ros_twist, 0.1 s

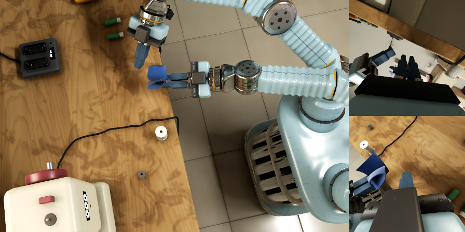R 665 -320 64, 42 53 -74, 79 -61 0, 0. L 604 -255 48, 96 -22 -15, 18 95 -24, 9. Camera 647 85 920, -5 -26 -96, -98 21 -1

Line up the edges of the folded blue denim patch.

right_twist: {linear: {x: 0.000, y: 0.000, z: 0.000}, angular: {x: 0.00, y: 0.00, z: 0.00}}
right_gripper: {position: 0.000}
left_twist: {linear: {x: 0.031, y: -0.016, z: 0.002}, angular: {x: -1.76, y: 0.57, z: 0.17}}
left_gripper: {position: 0.000}
